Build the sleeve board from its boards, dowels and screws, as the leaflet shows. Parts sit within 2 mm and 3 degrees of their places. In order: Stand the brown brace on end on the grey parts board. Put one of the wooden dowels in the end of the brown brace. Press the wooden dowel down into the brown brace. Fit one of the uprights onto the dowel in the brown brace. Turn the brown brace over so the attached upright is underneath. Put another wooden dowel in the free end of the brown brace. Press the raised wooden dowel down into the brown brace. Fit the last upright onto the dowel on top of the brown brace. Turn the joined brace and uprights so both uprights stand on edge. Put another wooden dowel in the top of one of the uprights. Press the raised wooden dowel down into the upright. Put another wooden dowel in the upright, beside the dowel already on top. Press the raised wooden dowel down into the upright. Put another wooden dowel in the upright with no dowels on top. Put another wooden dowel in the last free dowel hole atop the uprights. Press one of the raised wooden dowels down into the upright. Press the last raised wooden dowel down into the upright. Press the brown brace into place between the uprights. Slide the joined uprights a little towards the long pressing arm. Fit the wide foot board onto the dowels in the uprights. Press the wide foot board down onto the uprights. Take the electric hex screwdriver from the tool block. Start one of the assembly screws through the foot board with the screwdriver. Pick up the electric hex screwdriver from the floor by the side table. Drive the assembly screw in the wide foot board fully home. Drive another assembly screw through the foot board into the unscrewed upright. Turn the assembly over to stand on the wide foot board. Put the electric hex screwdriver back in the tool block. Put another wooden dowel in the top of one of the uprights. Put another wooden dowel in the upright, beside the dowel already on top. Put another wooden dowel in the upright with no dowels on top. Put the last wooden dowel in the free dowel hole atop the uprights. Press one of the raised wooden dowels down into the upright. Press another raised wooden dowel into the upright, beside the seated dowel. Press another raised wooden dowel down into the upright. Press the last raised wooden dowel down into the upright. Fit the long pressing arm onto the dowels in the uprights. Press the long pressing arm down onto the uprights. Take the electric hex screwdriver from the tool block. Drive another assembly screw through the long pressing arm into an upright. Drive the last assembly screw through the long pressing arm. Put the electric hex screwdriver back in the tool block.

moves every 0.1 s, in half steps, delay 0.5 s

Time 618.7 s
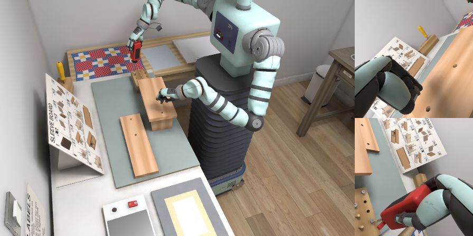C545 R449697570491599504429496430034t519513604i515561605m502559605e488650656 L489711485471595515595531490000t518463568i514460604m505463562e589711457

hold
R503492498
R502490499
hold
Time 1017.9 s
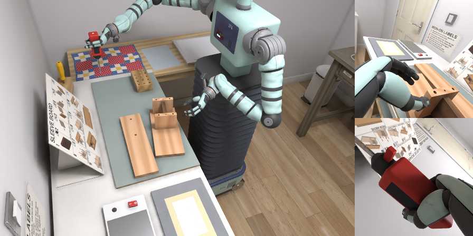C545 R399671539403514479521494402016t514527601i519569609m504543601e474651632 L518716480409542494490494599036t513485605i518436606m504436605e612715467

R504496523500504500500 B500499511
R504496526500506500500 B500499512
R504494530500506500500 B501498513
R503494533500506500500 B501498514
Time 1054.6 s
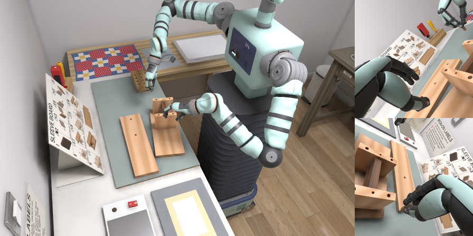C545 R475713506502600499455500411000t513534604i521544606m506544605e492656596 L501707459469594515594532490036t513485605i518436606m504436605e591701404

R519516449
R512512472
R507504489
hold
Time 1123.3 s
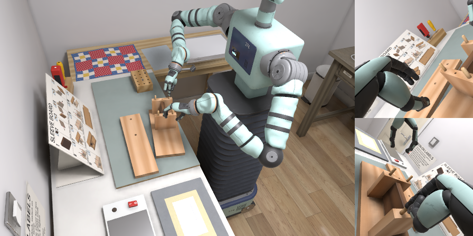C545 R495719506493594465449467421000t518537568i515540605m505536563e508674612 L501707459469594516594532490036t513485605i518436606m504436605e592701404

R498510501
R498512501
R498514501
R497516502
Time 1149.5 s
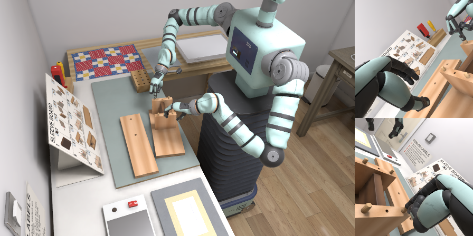C545 R478721503493593464449466421000t518537568i515539604m505536563e502670607 L502707459469594516594533490036t513485605i518436606m504436605e592701404

hold
hold
Ri500501500
hold
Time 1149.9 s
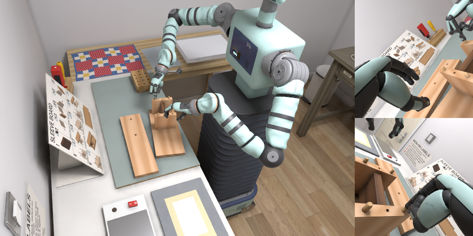C545 R479721503493593464449466421000t518537568i515539604m505536563e502669607 L502707459469594516594533490036t513485605i518436606m504436605e591701404

Ri500502501
R497530502i499504501
hold
R497528502i500502500 L495500499
R497524502i500503501 L494500494501498497500
R498518501i500502500 L490502487
R501512502 L489504481502496496500
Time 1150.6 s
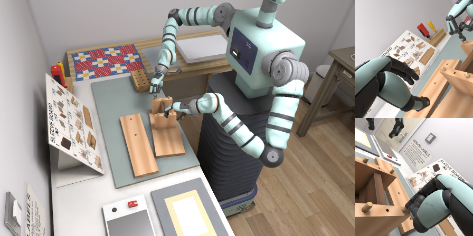C545 R478721503493593464449466421000t518537568i515540604m505536563e502669607 L502707459469594516594533490036t513485605i518436606m504436605e591701404

R501506502i499503501 L488506472504494495500
R500502500 L488506468503492494500
R497492499502502499500 L488508463503490494500
R494482501502506496500 L487510459505490493500
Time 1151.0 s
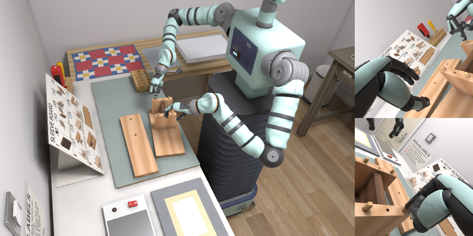C545 R479721504493593465449466421000t518537568i515540605m505536563e502669607 L501708458470594516594532491036t513485605i518436606m504436605e591701403

R487478501502512492500i500501500 L486512457505490493500
R478480501503516489500i500498500 L486512457505490493500
R472484503503520489500 L486510457505490493500
R470484504503522489500 L487510459504488491500
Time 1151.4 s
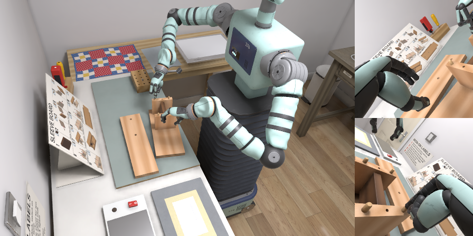C545 R478720504493594465449467421000t518537568i514541605m505536563e502668607 L499709452473595517596528497036t513485605i518436606m504436605e592699401

R469484502505520488500 L487510459504488491500
R469484502504520486500 L487508459505490493500
R469486502504522486500 L486508457505490493500
R469490502505522488500 L486508457503490494500
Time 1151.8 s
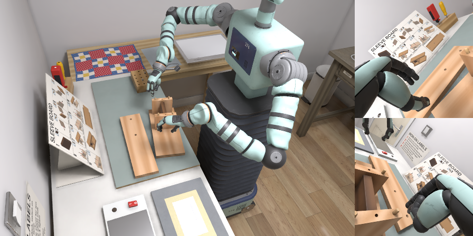C545 R474717504496595468439472426000t518537568i514542605m505536563e500665606 L495713442478596519597522505036t513485605i518436606m504436605e592696399

R470500501505520488500 L487510459503490494500
R474510499504520486500 L487510459504490491500
R476514498504522486500 L486510460504490491500
R475518501505522488500 L485510458505488493500
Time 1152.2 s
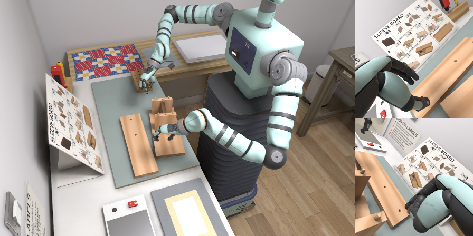C545 R467714505501596471425481436000t518537568i515539604m505536563e497662603 L491715433482596521598515514036t513485605i518436606m504436605e591694397

R476518498503520489500 L486512457505488493500
R476518498503520489500 L489512458505490493500
R476522498505522488500 L488516460503490494500
R475528496505520488500e491506468 L487522466503492494500
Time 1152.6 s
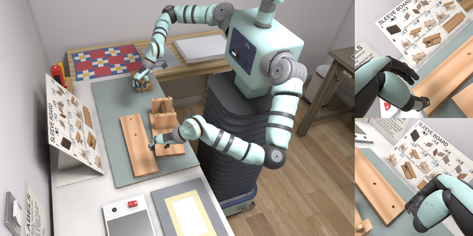C545 R461716505507596473414492449000t518537568i515539604m505536563e494662598 L488718423487596523597508522036t513485605i518436606m504436605e588691396

R480536498503514494500 L491530477501494495500
R493544500501506497500 L497534488
R501544502 L501532497500498500500
R502536503 L504524502
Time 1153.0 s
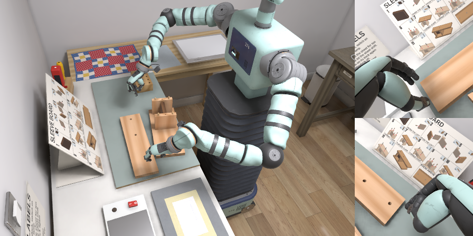C545 R455720505512596474407502464000t518537568i515539604m505536563e492665593 L485722413491596526595501530036t513485605i518436606m504436605e585690395

R504526502 L502516503
R504516502 L501508502
hold
hold
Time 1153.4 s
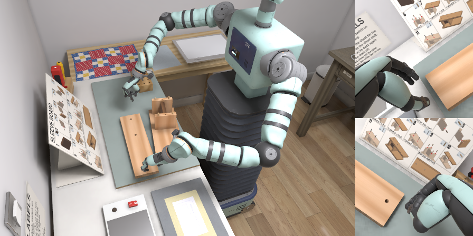C545 R452731504515596475404508472000t518537568i515539604m505536563e493669589 L482730408493596528594497533036t513485605i518436606m504436605e584691397

R502498499
hold
hold
hold
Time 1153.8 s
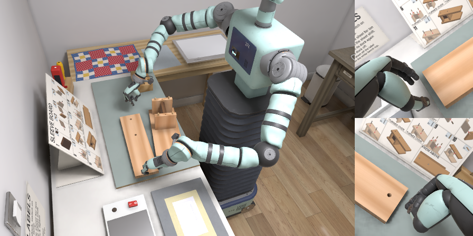C545 R452735504515596475404508472000t518537568i515539604m505536563e493671588 L483733408493596528594497534036t513485605i518436606m504436605e584692398

hold
hold
Lt500504501i499495501m500505498
Lt500512501i498486501m500516487
Lt500520499i496479499m501525472
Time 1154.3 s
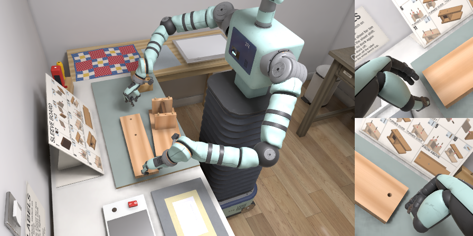C545 R452735504515596475404507472000t518537568i515539604m505536563e493672588 L482733408493596528594497534036t513485605i518436606m504436605e584692398

Lt500521498i495480497m502522465
Li497487497m501511471
Lt500509498
Lt500503499m500501493
Lm500500497
hold
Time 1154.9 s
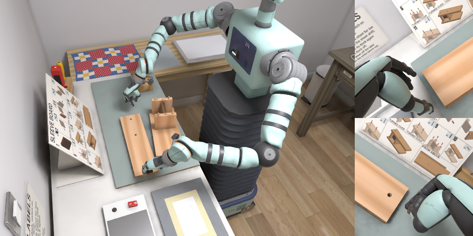C545 R452735504515596475404507472000t518537568i515539604m505536563e493672588 L482733408493596528594497534051t513502605i515417605m504460580e584692398

Rt499501505i499507502
Rt498495522i498521504
Rt496476535i497537502
Rt496456531i499538500
Rt497460517i500533496
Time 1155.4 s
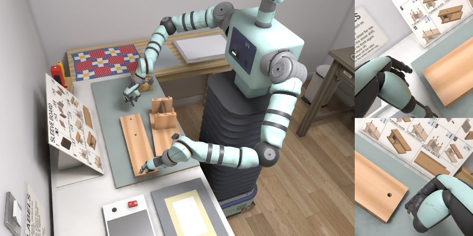C545 R452735504515596475404507472000t518537568i515539604m505536563e493672588 L482733408493596528594497534061t513510603i513411604m505463563e584692398

Rt499473503
Rt499488498
Rt499494498
Ri500504499
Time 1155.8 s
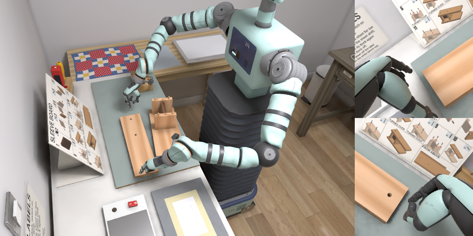C545 R452735504515596475404507472021t515519601i512568608m505536563e493672588 L482733408493596528594497534061t513510603i513411604m505463563e584692398

hold
Rt500499500
hold
hold
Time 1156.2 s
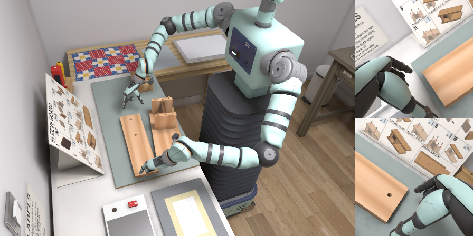C545 R452735504515596475404507472058t513491604i513586605m505536563e493672588 L482733408493596528594497534061t513510603i513411604m505463563e584692398

hold
hold
hold
hold
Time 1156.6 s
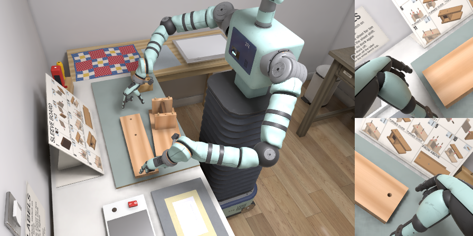C545 R452735504515596475404507472061t512489603i513589604m505536563e493672588 L482733408493596528594497534061t513510603i513411604m505463563e584692398

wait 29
R501498502t500503501i500497501 L501500502t500492501i499508501
R501502502t500508501i500492501 L502502503t500487501i499513501
R503506501t500511501i500487501 L502504503t500484501i500516501
R500508500t500512501i500486501 L501508502t500487500i500514500
R500512500t500512500i500487500 L501514502t500487500i500513500
R502516499t500512500i500487500 L499518503t500486500i500513500
R501518497t500511500i500488500 L502518503t500497500i500501500m500500499
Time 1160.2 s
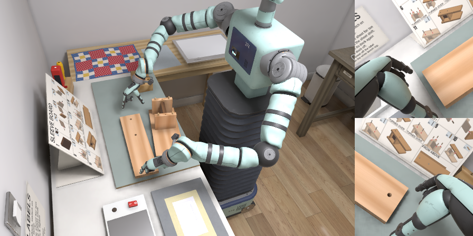C545 R452736504515596475404507472057t513492604i513586605m505536563e493672588 L482733409493596528594497534051t513504604i512418605m505463563e584692398

R501518497t500511500i500495500 L503518505t500499500i500499500
R499518498t500509500i500495500 L502520503t500499500i500503500m501500500
R499518498t500498500i500498500m500500499 L502520503t500497500i500505500m500500501
R502518499t500497500i500496500 L503518505t500496500
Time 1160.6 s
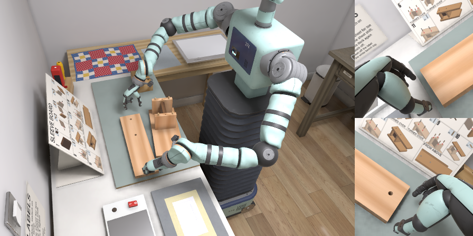C545 R452739504515596475404508472034t513507605i513569605m505536563e494674587 L482737409493596528594497534026t513488604i513435605m505463563e583694400

R502518499t500502500i500498500 L503518505t500499500i500501500
R502514499t500504500i500499500 L500514504t500499500i500501500m500500499
R502510499t500503500m500500501 L499510503t500499500m500500499
R502506499t500502500i500498500 L501506502
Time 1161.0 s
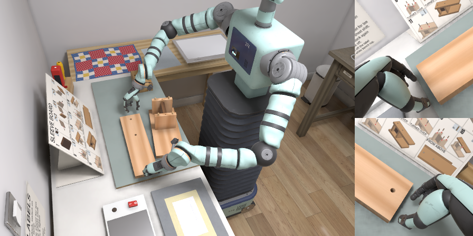C545 R452744503515596475404508471020t513516605i513562605m505536563e495677585 L482742410493596528594497534022t513485604i513438605m505463562e583695401

R504502500t500502500i500499500 Li500501500
L501498502t500499500m500500501
Ri500501500 Lt500499500m500501500
Lt500498500m500500501
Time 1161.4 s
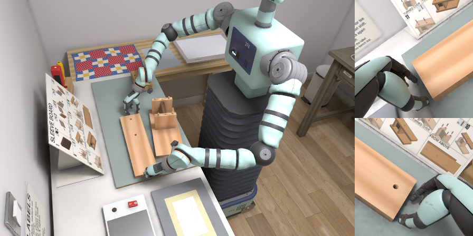C545 R451748503515596475404508472019t513517605i513560605m505536562e495679583 L482746410493596528594497534020t513483604i513440605m505463562e583697403

Lm500500499
Li500501500
Lm500500501
R502498499 L502496503m500500501
R504498491 L500496512
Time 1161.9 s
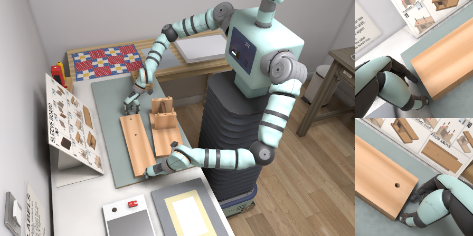C545 R452749502515596475404507472017t513519605i513560605m505536563e496679583 L482746410493596527594497534017t513482605i513440605m505464562e583697403

R506500483 L497496518
R508500482 L497496518
R509498483 L496496516i500499500
R509498483i501500500 L496498516i501500500
R509498483t503500499 L496498516t503500500
Lt504501500
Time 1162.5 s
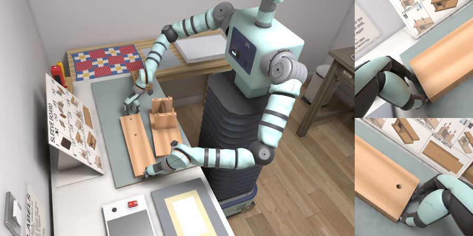C545 R452749501515596475404507472017t511519605i512560605m505536563e495680582 L481746412493596527594497534016t511481604i512441605m505464562e582698404

R510498482t504500500
Rt505501500 Lt505501501i502501501
Rt503500500i501499500m500500499
Lt506501501
